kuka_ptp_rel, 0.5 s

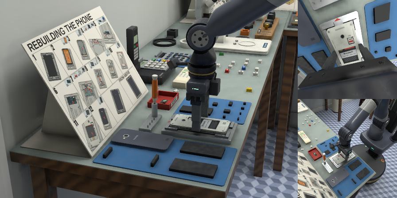R joints -4 34 92 0 55 4, 493 30 30, 0 0 -100, -1 -100 0, 69. Torso joints 380. Base. Camera 253 1055 537, 32 -86 -39, -94 -34 -2

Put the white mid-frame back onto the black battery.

PTP_REL {A1 0.00, A2 0.05, A3 0.09, A4 -0.03, A5 -0.11, A6 -0.01}
GRIP(84.3)
